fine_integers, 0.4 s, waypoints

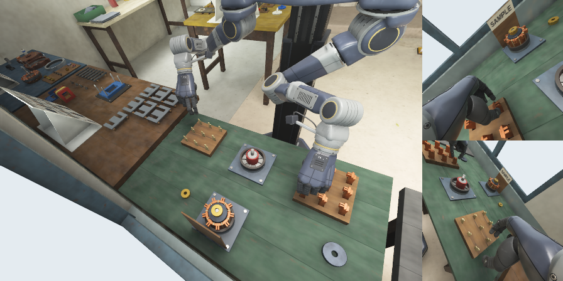R 345 -296 928, 0 0 -100, 87 50 0, 52, tips 15 14 124, 24 81 126, 6 81 125, -10 40 66, -21 39 59. L 470 184 873, 0 0 -100, -100 0 0, 10, tips 15 -29 125, 15 -64 125, 6 -44 74, -10 -40 66, -22 -39 60. Base. Camera 780 165 1441, -46 -45 -77, -53 83 -17
34541,-29624,92826,-15728,-27190,-5,5180,1503,1383,12405,2372,8077,12560,637,8050,12532,-956,3994,6592,-2148,3884,5907,46977,18431,87310,22215,-22209,-44,969,1480,-2900,12466,1531,-6374,12519,650,-4363,7429,-991,-4000,6604,-2160,-3904,5963,0,0,0

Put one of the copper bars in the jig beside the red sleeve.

34532,-29625,92831,-15729,-27190,-5,5156,1510,1452,12406,2369,8072,12563,634,8054,12528,-961,3994,6578,-2099,3886,5849,47158,18299,85835,22213,-22212,-23,976,1476,-2908,12466,1465,-6430,12538,643,-4361,7372,-998,-4011,6559,-2115,-3919,5932,-21,18,0
